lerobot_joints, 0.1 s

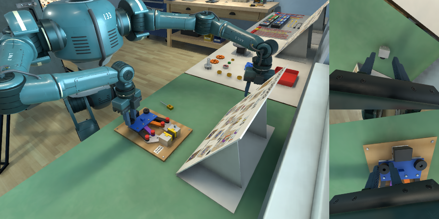R joints 84 19 -99 113 -99 82 -106, 343 -15 872, 0 0 -100, -36 93 0, 26. L joints 86 51 -98 49 -85 80 119, 553 494 883, 0 0 -100, 85 52 0, 44. Torso joints 383. Base. Camera 873 -245 1352, -63 48 -61, 62 79 -2
{"right_j1.pos": 84.3, "right_j2.pos": 19.0, "right_j3.pos": -99.4, "right_j4.pos": 112.7, "right_j5.pos": -99.4, "right_j6.pos": 82.0, "right_j7.pos": -106.2, "right_grip.pos": 23, "left_j1.pos": 86.2, "left_j2.pos": 51.3, "left_j3.pos": -98.2, "left_j4.pos": 48.6, "left_j5.pos": -84.5, "left_j6.pos": 80.1, "left_j7.pos": 118.6, "left_grip.pos": 40, "t1.pos": 383.4, "forward.pos": 0.0, "left.pos": 0.0, "turn_left.pos": 0.0}

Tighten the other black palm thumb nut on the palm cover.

{"right_j1.pos": 82.8, "right_j2.pos": 19.2, "right_j3.pos": -97.7, "right_j4.pos": 112.6, "right_j5.pos": -100.2, "right_j6.pos": 83.6, "right_j7.pos": -78.3, "right_grip.pos": 11, "left_j1.pos": 86.2, "left_j2.pos": 51.3, "left_j3.pos": -98.2, "left_j4.pos": 48.6, "left_j5.pos": -84.5, "left_j6.pos": 80.1, "left_j7.pos": 118.6, "left_grip.pos": 40, "t1.pos": 383.5, "forward.pos": 0.0, "left.pos": -0.1, "turn_left.pos": 0.0}
